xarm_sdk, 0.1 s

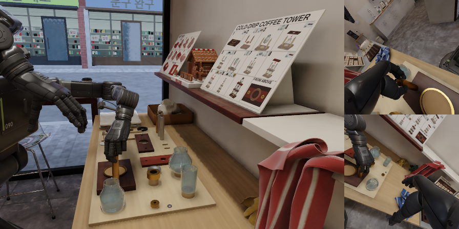R 361 -242 1095, 0 0 -100, 99 17 0, 96, tips 15 -12 123, 21 106 124, 4 106 125, -13 107 122, -28 104 102. L 433 -13 901, 0 0 -100, 18 98 -1, 16, tips 16 -31 124, 24 -61 125, 5 -63 125, -10 -40 63, -21 -39 56. Base. Camera 642 -770 1281, 0 96 -27, 100 1 2
right.set_servo_cartesian([360.6, -241.9, 1095.2, 179.8, -0.2, 99.8])
right.set_gripper_position(850)
right.move_thumb(15.0, -12.0, 123.1)
right.move_index(21.1, 105.7, 124.2)
right.move_middle(4.0, 106.2, 125.3)
right.move_ring(-12.5, 106.7, 121.6)
right.move_little(-28.1, 104.4, 102.2)
left.set_servo_cartesian([433.0, -13.0, 901.1, -179.7, -0.1, 169.7])
left.set_gripper_position(141)
left.move_thumb(16.2, -31.0, 124.1)
left.move_index(23.8, -61.0, 124.8)
left.move_middle(5.4, -62.7, 124.8)
left.move_ring(-9.5, -40.0, 63.2)
left.move_little(-20.8, -39.0, 56.5)
base.move(0.0, 0.0, 0.0)

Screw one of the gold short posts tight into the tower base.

right.set_servo_cartesian([360.5, -242.2, 1095.1, 179.7, -0.2, 99.8])
right.move_thumb(14.9, -11.9, 123.1)
left.set_servo_cartesian([433.8, -13.9, 901.1, -179.9, 0.3, 160.8])
left.set_gripper_position(6)
left.move_thumb(19.2, -61.3, 111.4)
left.move_index(21.5, -46.9, 119.9)
left.move_middle(5.4, -48.4, 118.9)
left.move_ring(-9.5, -39.9, 61.0)
left.move_little(-20.5, -39.7, 54.3)
base.move(0.1, -0.1, 0.0)
